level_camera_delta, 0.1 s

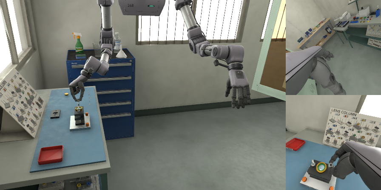R -355 555 1156, 14 91 -40, -98 7 -19, 2, tips 15 33 124, 21 55 126, 5 45 63, -12 43 56, -28 40 51. L 421 434 937, 0 100 0, 0 0 100, 96, tips 15 12 123, 26 -105 124, 5 -106 125, -16 -106 122, -40 -102 103. Base. Camera 703, 1 41 91, 100 -3 0

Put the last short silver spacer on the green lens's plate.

R500520500500500500498t504514496i499485494m500500500r500500500l500500500 B500500500
